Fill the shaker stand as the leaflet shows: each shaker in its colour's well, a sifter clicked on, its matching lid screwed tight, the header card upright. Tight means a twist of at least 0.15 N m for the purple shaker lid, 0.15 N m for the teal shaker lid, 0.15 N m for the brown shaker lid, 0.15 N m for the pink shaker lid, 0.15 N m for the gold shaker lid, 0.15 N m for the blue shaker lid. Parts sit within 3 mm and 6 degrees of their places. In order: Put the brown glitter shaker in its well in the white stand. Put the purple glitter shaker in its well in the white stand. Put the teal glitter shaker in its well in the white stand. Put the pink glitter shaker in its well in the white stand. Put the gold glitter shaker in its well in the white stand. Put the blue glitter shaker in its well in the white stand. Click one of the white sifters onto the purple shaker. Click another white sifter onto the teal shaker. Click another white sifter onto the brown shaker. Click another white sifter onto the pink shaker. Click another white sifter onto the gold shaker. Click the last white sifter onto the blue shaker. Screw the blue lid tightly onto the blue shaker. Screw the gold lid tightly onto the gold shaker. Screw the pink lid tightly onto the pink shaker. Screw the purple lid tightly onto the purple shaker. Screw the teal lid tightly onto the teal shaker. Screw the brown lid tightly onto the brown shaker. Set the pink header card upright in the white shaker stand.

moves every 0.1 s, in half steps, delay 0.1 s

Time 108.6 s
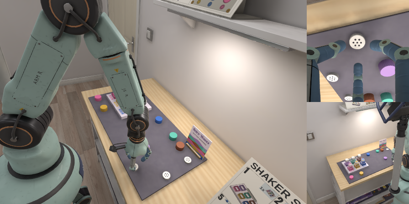C536 R499654353500600500517500598048t500468647i528516647m473516646e462512350

R497520499
R495538498
R495542498
R497534497
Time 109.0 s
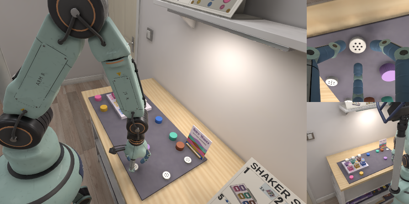C536 R498658353500600500517500598048t500468647i528516647m473516646e466515351

R497520499
hold
hold
hold
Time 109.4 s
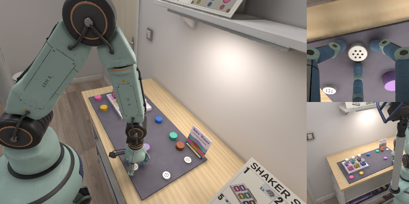C536 R498663353500600500517500599047t500468647i527516647m473516646e470518351

hold
hold
Ri501501500
Rt500506500i496498500m503498501
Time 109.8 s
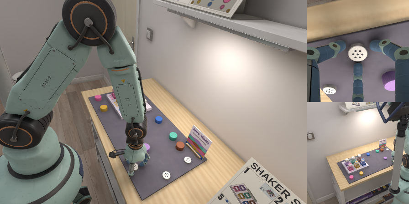C536 R498663353500600500517500599047t500468647i527516647m473516646e470518351

hold
Rt500506500m504497500
Rt500506500i495497500m505497500
Rt500506500i496497500m505497500
